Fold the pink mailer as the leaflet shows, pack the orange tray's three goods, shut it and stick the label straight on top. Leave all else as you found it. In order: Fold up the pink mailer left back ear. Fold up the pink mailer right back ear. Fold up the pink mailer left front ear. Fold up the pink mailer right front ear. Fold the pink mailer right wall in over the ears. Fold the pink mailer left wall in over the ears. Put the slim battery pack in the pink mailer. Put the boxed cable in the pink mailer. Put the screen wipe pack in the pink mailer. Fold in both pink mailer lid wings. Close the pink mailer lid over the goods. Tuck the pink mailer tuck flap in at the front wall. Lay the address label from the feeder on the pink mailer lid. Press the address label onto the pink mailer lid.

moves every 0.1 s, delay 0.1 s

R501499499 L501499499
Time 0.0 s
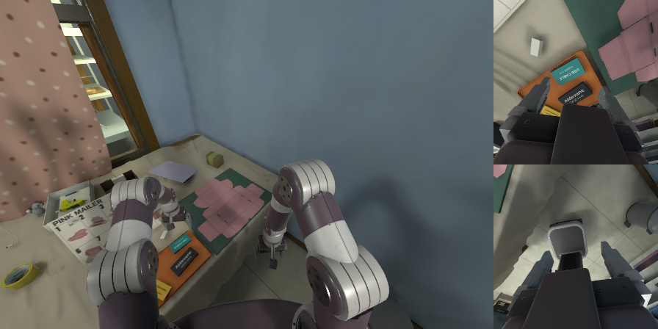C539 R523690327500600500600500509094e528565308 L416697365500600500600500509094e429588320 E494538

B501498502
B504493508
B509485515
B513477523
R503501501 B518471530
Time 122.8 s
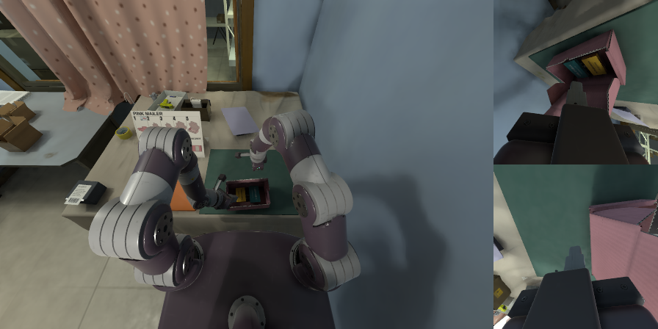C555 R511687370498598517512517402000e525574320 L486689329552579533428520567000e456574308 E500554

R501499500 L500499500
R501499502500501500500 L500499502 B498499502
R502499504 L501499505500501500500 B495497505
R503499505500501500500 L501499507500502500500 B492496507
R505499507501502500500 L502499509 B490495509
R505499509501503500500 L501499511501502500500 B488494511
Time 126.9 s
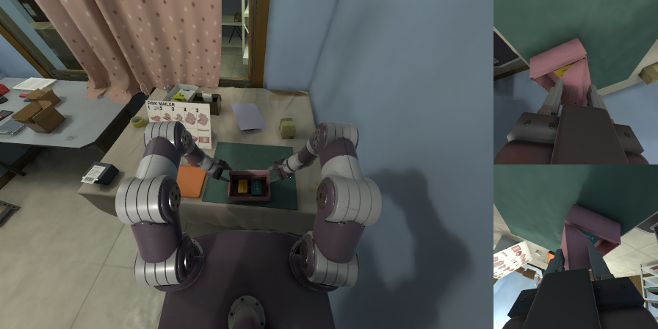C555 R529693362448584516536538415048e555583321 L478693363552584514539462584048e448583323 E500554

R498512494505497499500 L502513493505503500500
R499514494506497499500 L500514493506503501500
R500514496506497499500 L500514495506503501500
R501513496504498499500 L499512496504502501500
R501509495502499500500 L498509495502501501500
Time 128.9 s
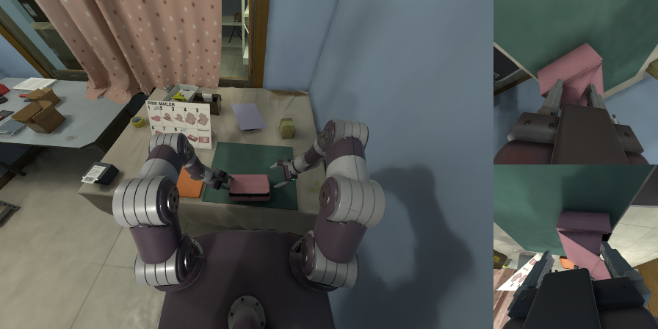C555 R535690360448584514505520402094e559580321 L477704358552583520545453576048e448591322 E500554

R490493511479525506500
R485502511479524506500
R481508514479524506500
R478510515479525506500
R477510515480525506500
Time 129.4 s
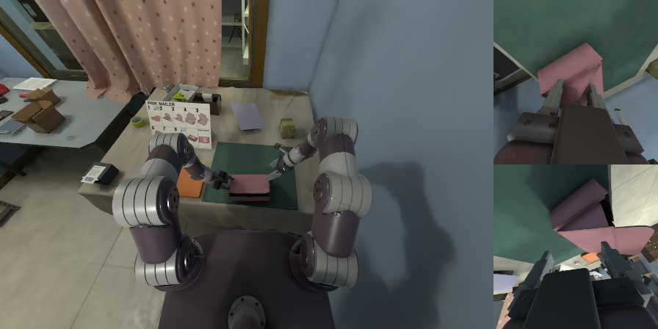C555 R527691368442581505456474414094e556585328 L477704358552583520545453576048e448591321 E500554

R478510515481525506500
R481510513481524506500
R484513511483521505500
R489524507491513503500
R493534503
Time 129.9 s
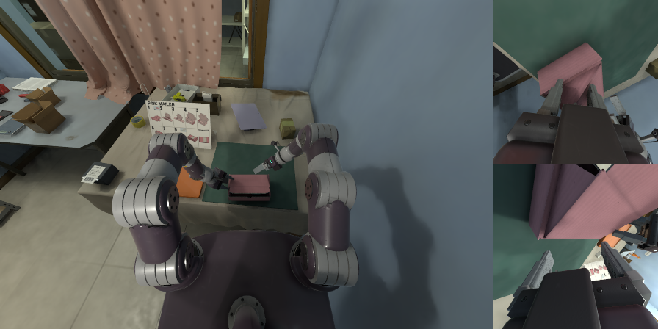C555 R518699375436577503433446449094e552597334 L477704358552583520545453576048e448591321 E500554

R497524498
R499507494501500500500 L500500499500500500508
R500499494 L496498499
L491492499500500500460
L488476496499499500460
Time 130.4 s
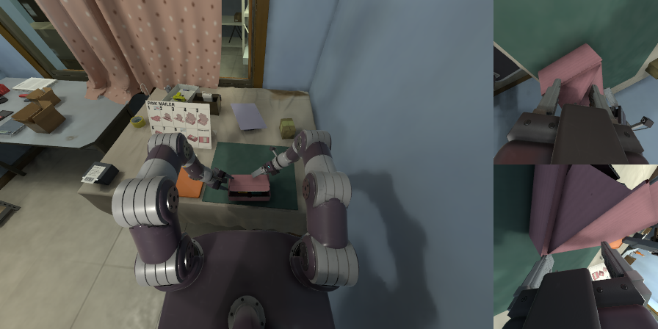C555 R517705373436577504433446449094e551602335 L475702358553583520545453576054e446590321 E500554

L488461491497496499460
L496459488492487496477
L507463487487479494500
L519464484485476492500
L527465481484475491500
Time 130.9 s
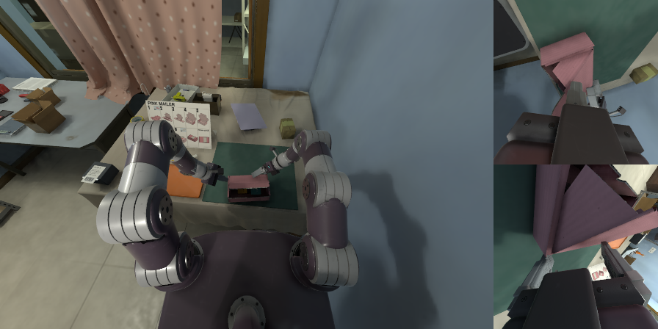C555 R517705373436577504433446449094e552602335 L476682352553582521519464592000e447571312 E500554

L531476482484475491500
L534489484484475492500
L540497483484475492500
L544501482485475491500
L545503481485475491500
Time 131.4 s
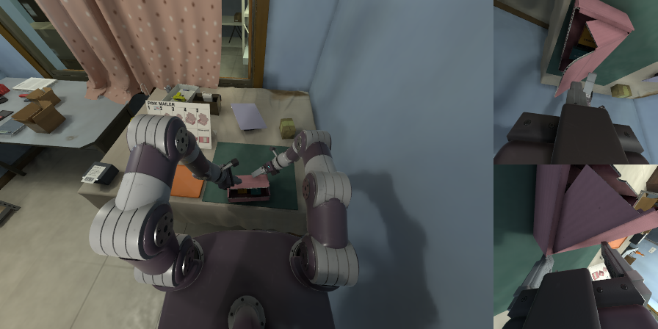C555 R517705373436577504433446449094e551602335 L494676343554581522474491596000e456565306 E500554

L545502481485476491500
L541502482487478492500
Re500501499 L535502485489481493500e526503495
L521501491493489496500
hold
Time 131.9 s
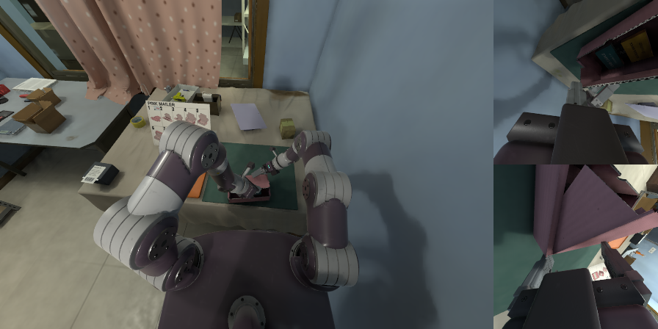C555 R516706373436577504433446449094e551603335 L515678335555580525439518577000e471567302 E500554

L500499499500500499500
hold
hold
hold
L502497504493497499500
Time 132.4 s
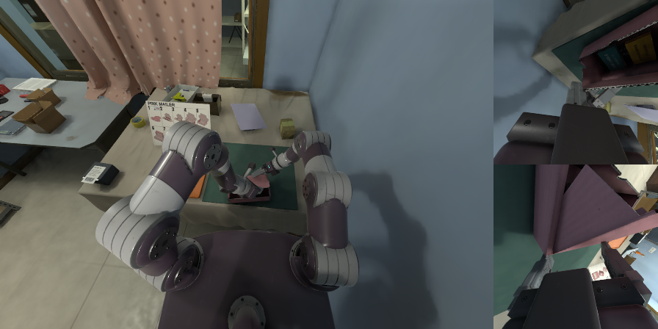C555 R517706373436577504433446449094e551603335 L515678334556579525438519576000e473567301 E500554

L503497507488495498500
L502502504492496499500
L501508498500498500500
L500514491506499500500
L501519488508499501500
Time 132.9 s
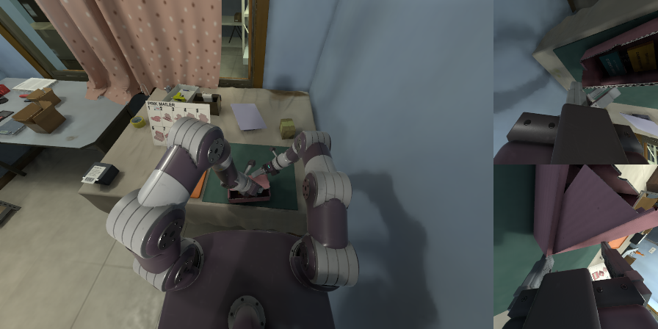C555 R517706373436577504433446449094e551603335 L516681335555580522434526571000e475569305 E500554

L500522488507499502500
L500523488505499501500
L500521490
L500517494
L499515499
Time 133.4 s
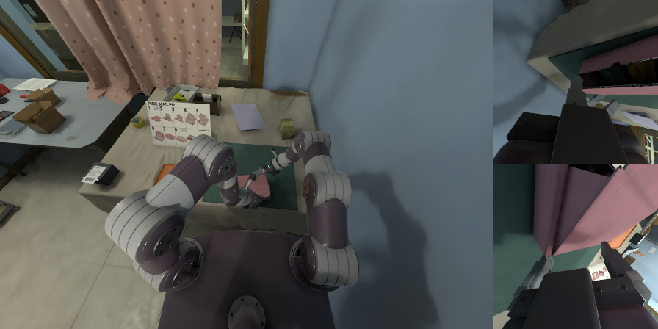C555 R516706374436577504433446449094e551603335 L517692330554579529433520571000e478577303 E500554

L499514503
L500511506
L501509508
L500509511
L500510515
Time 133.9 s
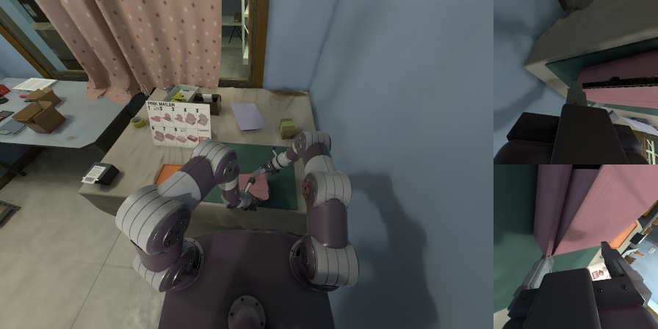C555 R517706375436577505433448448094e551603335 L516699330554580527433520572000e480584306 E500554

L501509519
L503507523
L501507523
L499506523
L500505515
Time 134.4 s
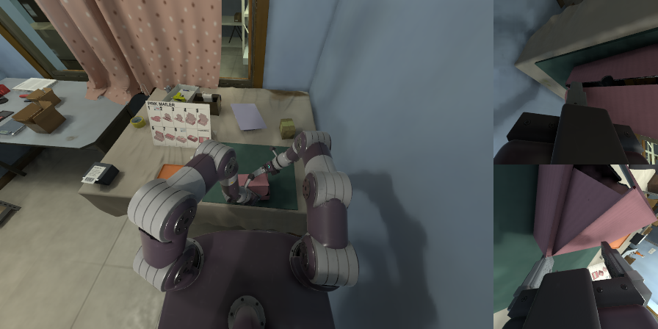C555 R517706374436577504433447448094e551603334 L516705339554579528433520572000e479590312 E500554

L500504506
L500502501
hold
hold
R499503497
R498507497
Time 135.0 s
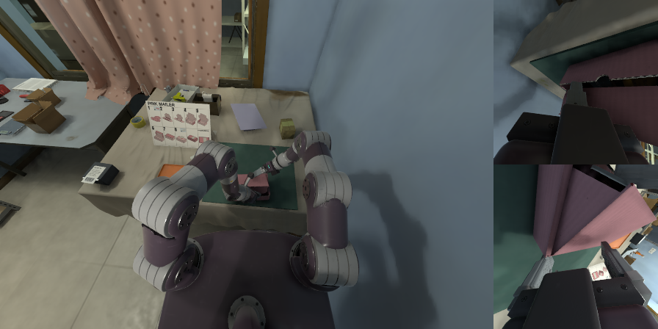C555 R517706374436577504433447448094e551603335 L515707341554579529433520571000e478593314 E500554

R499509497
R499510497
R499510497
R498510497 L501498501
R498510497 L501497499
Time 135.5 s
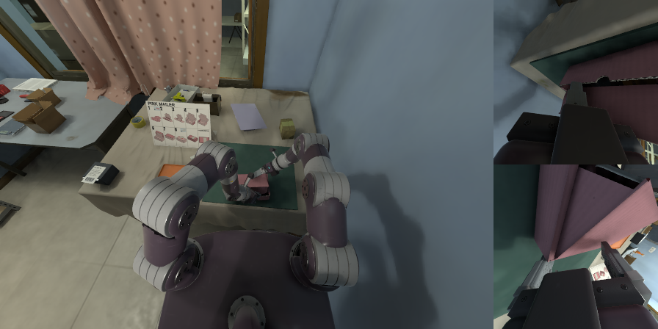C555 R517709374435576504433445450094e552607336 L515707341554579528433520571000e478593314 E500554

R499511496 L500495496501500500500
R499511495 L496489490
R499511495 L491483485
R499510494 L479479482
R499510494 L468474485
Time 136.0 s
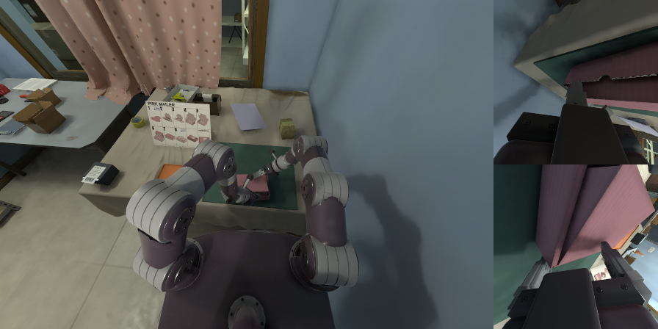C555 R516712374435576504434446449094e551609336 L512702336554579529433519571000e475586310 E500554

R499510494 L460474488
R500509495 L458477491
R500504498 L460482495
R500502498 L466487497
R500496500 L480492499
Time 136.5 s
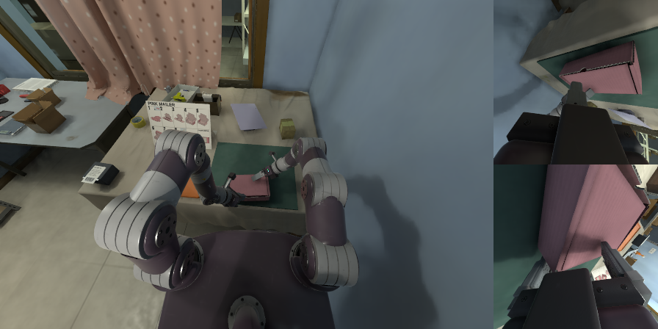C555 R517714373435576503433446449094e552611336 L493691332554579529433519571000e461576309 E500554

R499487503
R500468505
R500455504500499499500
R499457502502495496500
R498466499505490493460
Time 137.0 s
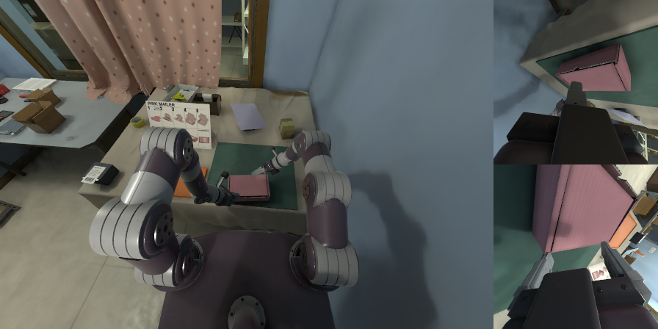C555 R516703375436577504433447449094e551601334 L488689332554579529433519572000e456574308 E500554

R498479496508483488460
R500488495511478484460
R501491495512476483460
R500492494512475482460
R500493494512475482460
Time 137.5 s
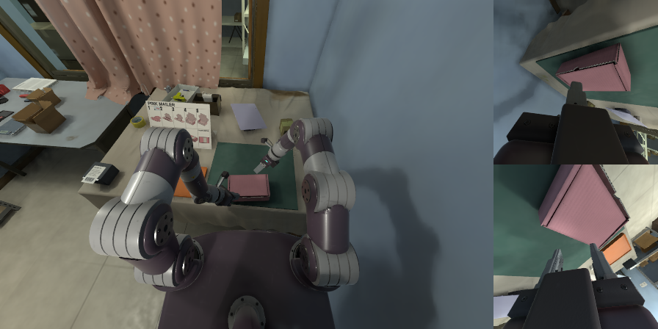C555 R516692373458591500447476419030e541584329 L488689332554579529433519572000e456574308 E500554

R500493495512476482485
R500493496513476482500
R500493496513476482500
R500493496512475482500
R500493497511477483500
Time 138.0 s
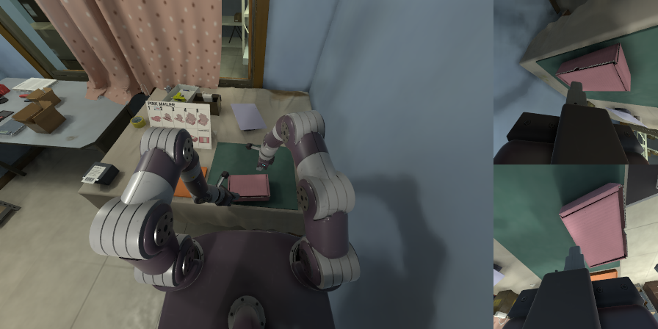C555 R516688371489599510487509401000e531575323 L488689332554579529433519572000e456574309 E500554

R499495498507486490500
hold
hold
hold
hold
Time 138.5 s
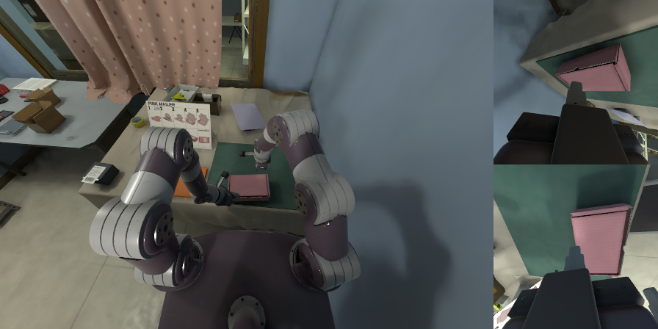C555 R516687370499599517505517402000e528574321 L488689332554579529433519572000e456574309 E500554

hold
B502506499
B505517497
R498499500500500499500 B508529494
L495500500 B511540491
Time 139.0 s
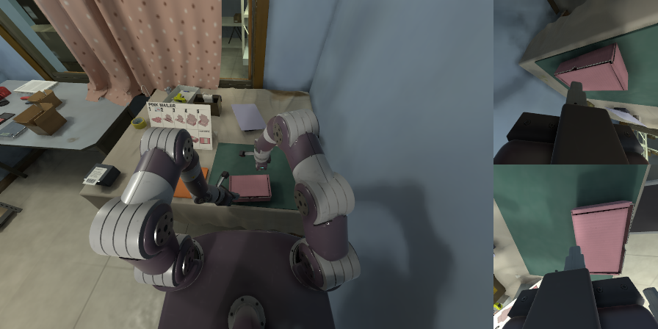C555 R515687371498599517505517402000e527574322 L487689333553579529433519572000e455574309 E500554

R496499500 B514548490
B517555489
B518560487
B518561487
B518559488
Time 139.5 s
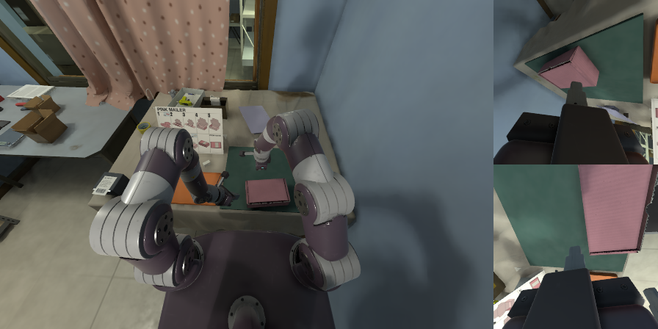C555 R516687370499599517505517402000e528574321 L488689332554579529433519571000e456575308 E500554

B517556488
B515551489
B512543491
B509533493
B506521495
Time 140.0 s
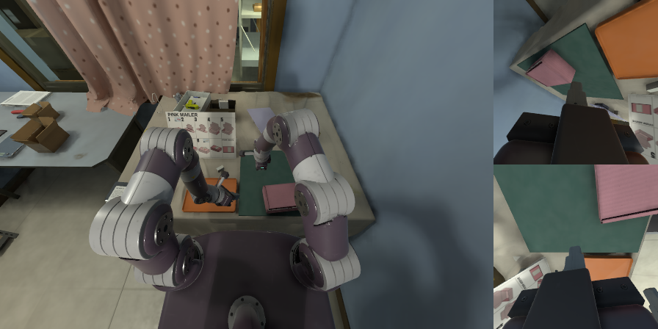C555 R517687370500599517506517402000e530574320 L489689332554579529433520571000e458574308 E500554

hold
hold
hold
hold
hold
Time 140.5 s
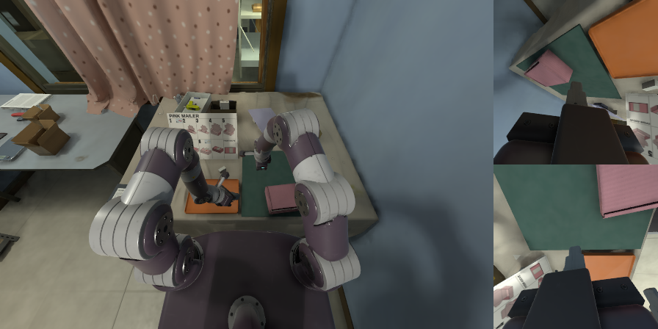C555 R516687370499599517505517402000e527574321 L488689332554579529433519572000e455574309 E500554

hold
hold
hold
hold
L500500499
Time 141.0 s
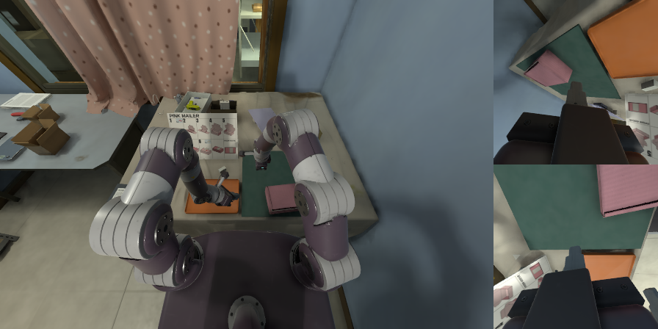C555 R516687370499599517505517402000e527574321 L488689332554579529433519572000e456574309 E500554

L498501499500502501500
L495503498500505503500
L491505497500508504500
L488507496500510506500
L484509496501513508500
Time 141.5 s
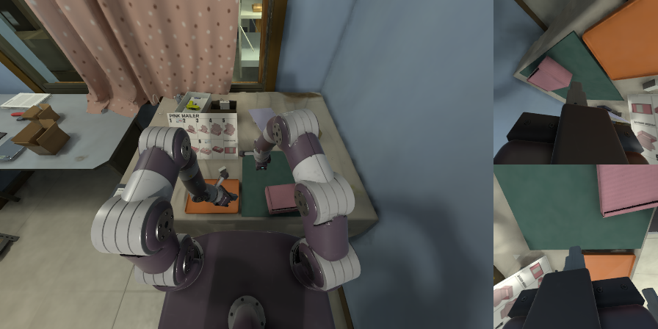C555 R516687370499599517505517402000e528574321 L485692331552582523440516579000e454575310 E500554

L478510497501516509500
L471512498501518511500
Re500501501 L464514498502520513500e485505504
L457515500503522515500e483506504
L449516502504524517500e481505506
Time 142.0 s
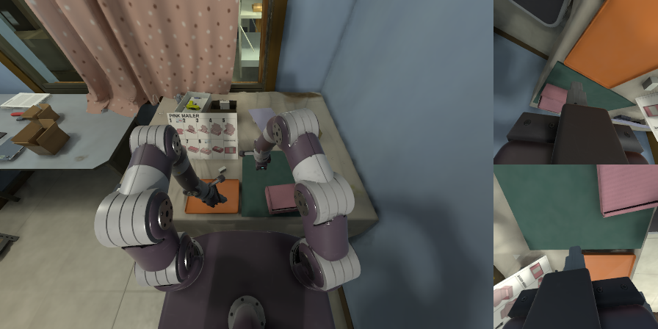C555 R516687370499599517505517402000e528574321 L470698331541590511466504594000e448577313 E500554

L440516505505526520500e479507507
L431514510506528522500e477506505
L423512514506529524500e474508504
L417509518507530526500e472509503
L412505523508531527500
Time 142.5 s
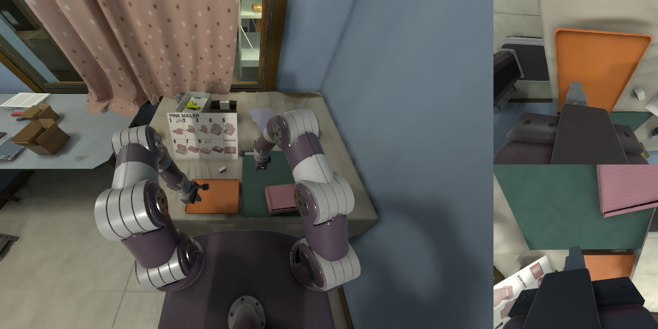C555 R516687370499599517505517402000e528574321 L429706338505599509525489596000e431581316 E500554

L409500526509533529500e469511499
Re500501501 L410495528510533530500e470512496
L413490530511533531500e468513495
L419486528510532531500e467514494
L427484527510533530500e467515491
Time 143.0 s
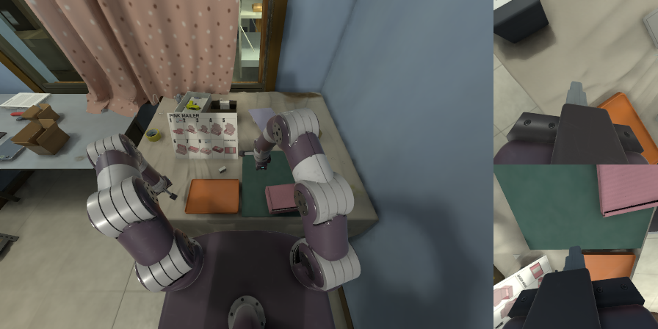C555 R516687370499599517505517402000e528573321 L381704354468587537579504561000e413588313 E500554

Re500501501 L435482524510533529500e467518486
L442480520511532529500e465519483
L448479514511532529500
L453479506510531529500
L456478496509530529500
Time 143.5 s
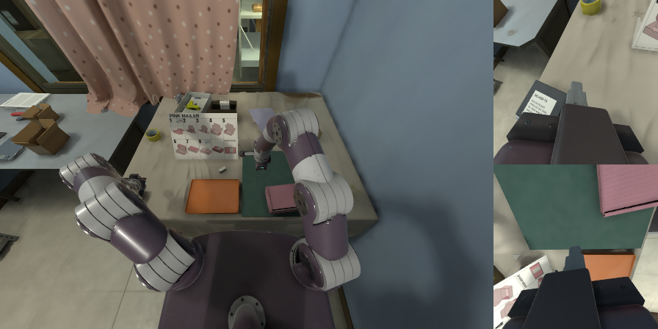C555 R516687370499599517505517402000e528574321 L350695364463558573589544510000e395599304 E500554

L459477486508529530500
L464480475507528530500e468523463
Re500501501 L468484464505526530500e470524461
L475490457504523528500e475523461
Re500501501 L483495452502521526500e481523461
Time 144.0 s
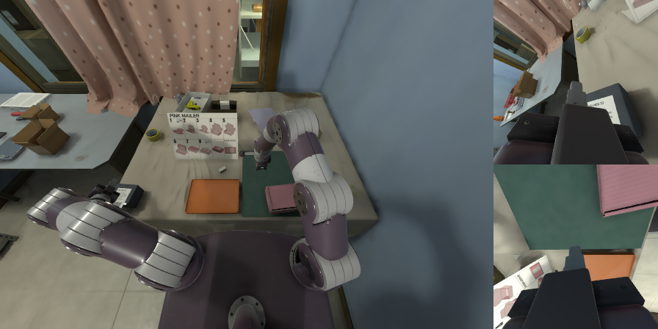C555 R517687371499599517505517402000e528573321 L332686353480534592555582482000e382608288 E500554

L490499450500519523500
L495502450499517520500
L499506452498515516500
L501507456498514513500
L504506462498511510500
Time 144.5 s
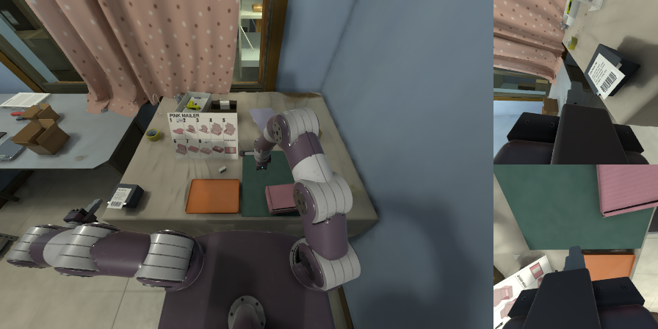C555 R517687371499599517505517402000e528573322 L327688325501531595509594469000e374620266 E500554

L504505469498508508500
L504504477498507506500
L503502485499505503500
L502500492
hold
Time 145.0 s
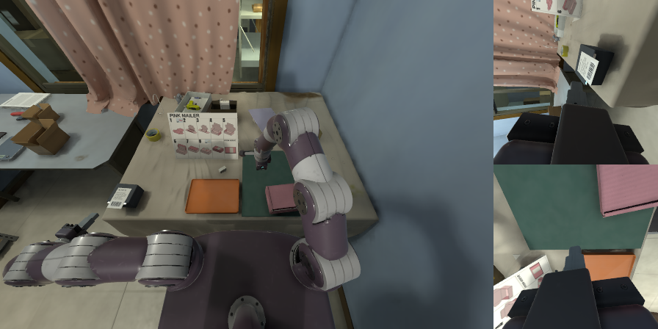C555 R517687371499599517505517402000e528573322 L328690313508534594497594466000e374623259 E500554

hold
hold
L501499500
L501501501500500501534
L502513507
L503525513
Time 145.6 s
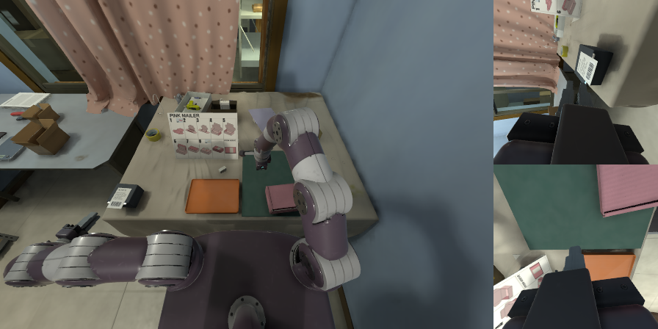C555 R517687371499599517505517402000e528573322 L329693315508534594497594466034e374626260 E500554

L503531517
L503531519
L503524521
L503516522500500501500
L502508521
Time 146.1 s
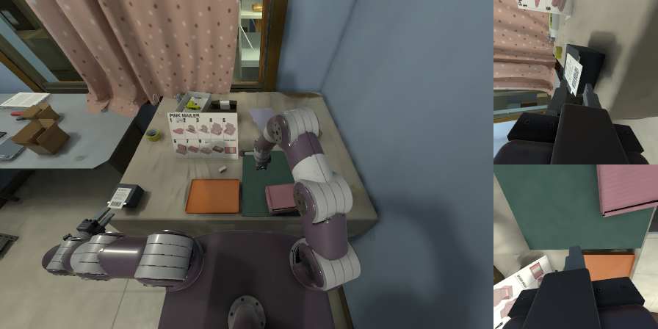C555 R517687371499599517505517402000e529573322 L330708326509534593496594466034e377643267 E500554

L502502518
L501500509
L501499502
hold
hold
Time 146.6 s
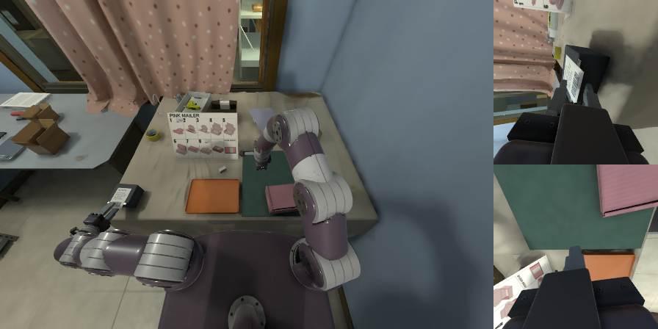C555 R517687371500599517505517402000e528573322 L330709331509534594496594466034e378645269 E500554

hold
L501498499500500500466
hold
hold
hold
hold
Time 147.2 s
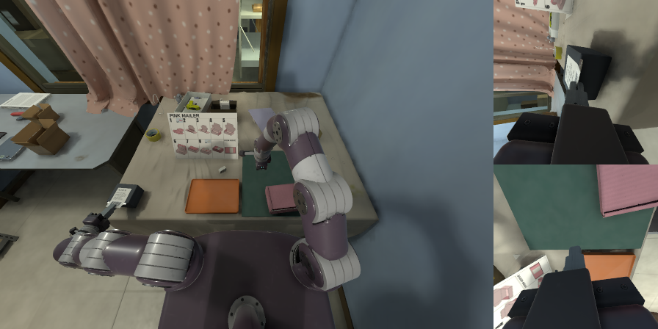C555 R516687371499599517505517402000e528573322 L330707331509533594496594467000e377645270 E500554

hold
hold
hold
L502501499
L502497500
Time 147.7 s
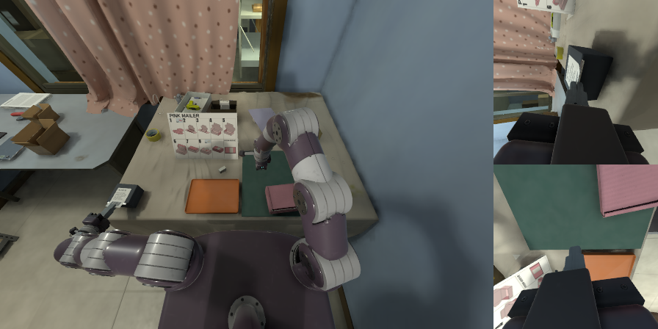C555 R516687371499599517505517402000e528573322 L330707331509532594496595468000e378645269 E500554

L502492501
L501486502
L502482504
L502481505
L502479504
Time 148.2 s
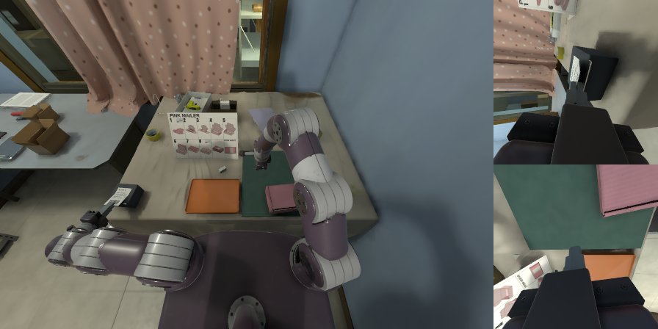C555 R517687371499599517505517402000e528573322 L331702333509534594496594466000e376634271 E500554

L501476504
L501473502500500500500
L501471499
L501470493
L501472490
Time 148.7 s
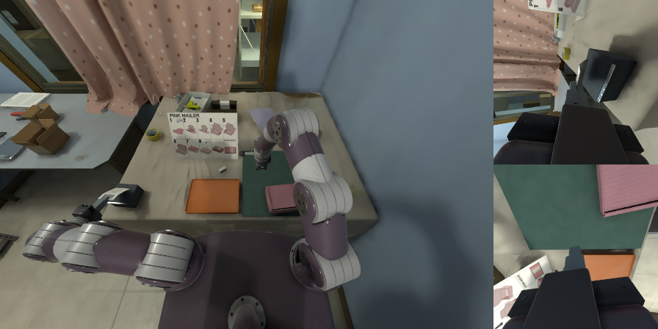C555 R517687371500599517505517402000e528573322 L331688334508535594496594466000e375618271 E500554

L501482492
L501493497
hold
hold
hold
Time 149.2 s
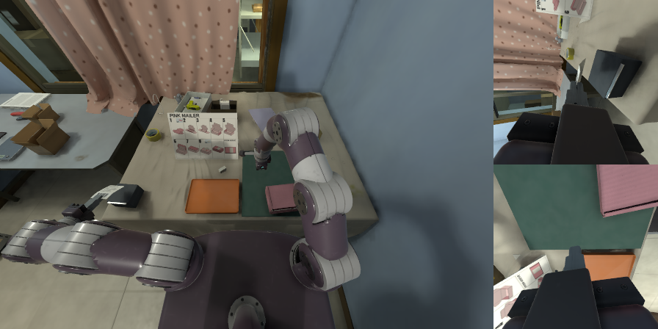C555 R517687371500599517505517402000e528573322 L331682332508535593496594466000e375614270 E500554

hold
L502498498
L502498498
hold
hold
